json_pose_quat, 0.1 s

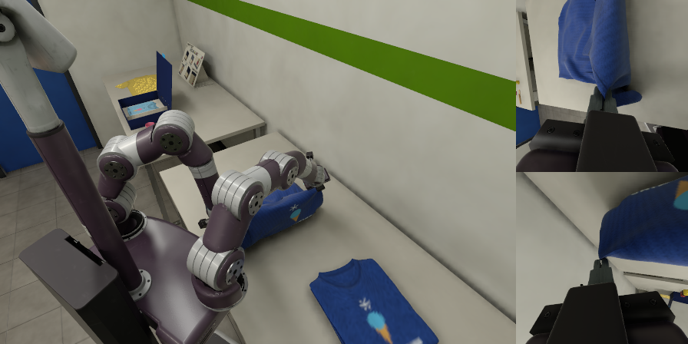R 683 -174 215, 66 17 -73, -61 69 -39, 2. L 353 -4 215, 54 20 -82, -58 -61 -53, 7. Base. Camera -214 -519 1034, 63 45 -63, 55 -83 -5
{"right": {"position": [0.683, -0.174, 0.215], "rotation": [0.364, -0.390, 0.843, -0.065], "gripper": 0.002}, "left": {"position": [0.353, -0.004, 0.215], "rotation": [0.211, -0.872, 0.386, -0.216], "gripper": 0.007}, "base": [0.000, 0.000, 0.000]}

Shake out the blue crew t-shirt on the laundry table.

{"right": {"position": [0.674, -0.196, 0.181], "rotation": [0.343, -0.417, 0.839, -0.064], "gripper": 0.001}, "left": {"position": [0.343, -0.031, 0.182], "rotation": [0.189, -0.896, 0.358, -0.185], "gripper": 0.000}}
